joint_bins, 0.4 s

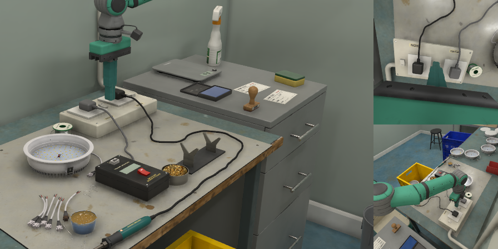R joints 5 86 -103 76 89 -76 72, 653 343 80, 0 0 -100, 0 100 0, 0. Camera -387 1580 663, 49 -78 -38, -83 -55 6

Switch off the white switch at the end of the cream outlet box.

162 139 127 162 131 127 126 2
